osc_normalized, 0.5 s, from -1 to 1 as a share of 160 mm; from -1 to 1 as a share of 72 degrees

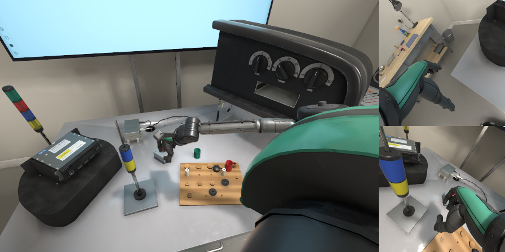R 483 -288 967, 6 31 -95, 98 -21 -1, 21, tips 16 21 107, 17 71 108, 6 44 75, -10 40 66, -22 39 60. L 449 280 1018, -1 0 -100, -82 -57 1, 96, tips 15 12 123, 21 -106 124, 4 -106 125, -13 -107 122, -28 -104 102. Base. Head -42 38. Camera 67 -58 1487, 58 -53 -62, -67 -74 0

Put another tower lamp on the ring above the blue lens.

[-0.125, -0.535, -0.534, 0.001, -0.002, 0.138, 0.64, -0.002, 0.008, -0.005, 0.002, -0.015, -0.005, 0.000, 0.000, 0.000, 0.000, 0.000, 0.000, 0.003, 0.003, -0.007, 0.000, 0.000, 0.000, 0.000, 0.000, 0.000, -1.00, 0.000, 0.000, 0.000, 0.000, 0.000, 0.000, 0.000, 0.000, 0.000, 0.000, 0.000, 0.000, 0.000, 0.000, 0.000, 0.000, 0.000, 0.000, 0.000, 0.000]
